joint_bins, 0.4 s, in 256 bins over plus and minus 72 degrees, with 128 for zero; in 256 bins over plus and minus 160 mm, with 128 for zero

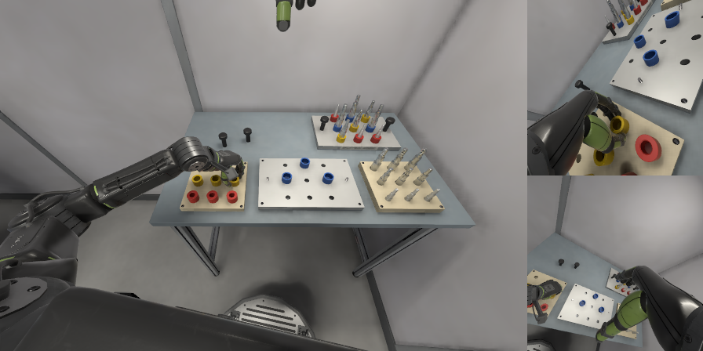R joints 140 7 -88 76 -79 97 -111, 424 43 495, 0 0 -100, 100 0 0, 96, tips 15 -12 123, 21 106 124, 4 106 125, -13 107 122, -28 104 102. L joints 41 51 -50 116 44 -68 32, 476 186 40, 1 0 -100, -93 37 -1, 30, tips 15 -23 125, 24 -68 126, 6 -67 125, -10 -40 66, -21 -39 60. Torso joints 437. Base. Camera 98 16 550, 62 11 -77, 18 -98 0

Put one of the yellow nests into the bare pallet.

128 128 128 128 128 128 128 255 128 128 128 128 128 128 128 128 128 128 128 128 128 128 128 132 128 130 130 132 123 128 35 129 120 126 128 132 127 128 130 127 128 128 126 128 128 125 128 128 128 128
